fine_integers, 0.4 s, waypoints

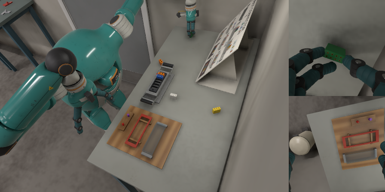R 373 -233 260, 0 0 -100, 0 100 0, 126, tips 0 -75 146, 12 74 147, -12 74 147. L 319 572 35, 10 1 -99, -31 95 -2, 16, tips 0 17 144, 12 -25 147, -12 -8 143. Base. Camera 785 -373 793, -45 42 -79, 80 58 -15
37261,-23272,26012,-12,-31408,-19,12610,0,-7488,14559,1151,7362,14675,-1152,7362,14675,31940,57186,3495,-4734,30000,-128,1594,0,1667,14418,1152,-2519,14728,-1151,-754,14260,0,0,0

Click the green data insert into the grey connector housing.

37257,-23278,26012,-10,-31409,-19,12610,0,-7487,14560,1152,7360,14675,-1151,7360,14675,31949,57132,5771,-4734,30003,-125,129,0,417,13972,1151,-430,14016,-1152,-658,14192,1,-1,0
